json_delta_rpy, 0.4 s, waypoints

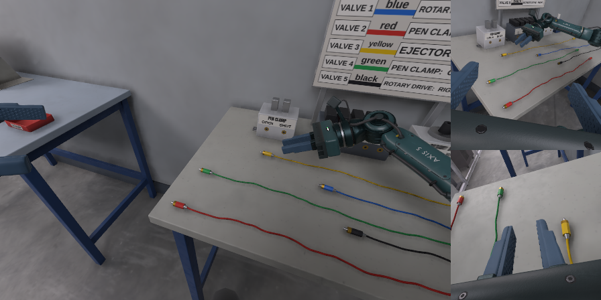R 569 -169 937, 21 88 -42, 96 -27 -8, 27. L 336 255 1131, 44 -87 -23, -90 -44 -6, 110. Base. Head 0 38. Camera 116 0 1279, 79 0 -62, 0 -100 0

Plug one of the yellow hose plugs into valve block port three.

{"right": {"position": {"x": 41.1, "y": -26.5, "z": -45.7}, "rotation": {"roll": -10.3, "pitch": -1.9, "yaw": -5.8}}, "left": {"position": {"x": 0.0, "y": 0.0, "z": -0.2}}, "base": {"forward": -0.1, "left": -0.2, "turn_left": 0.0}}
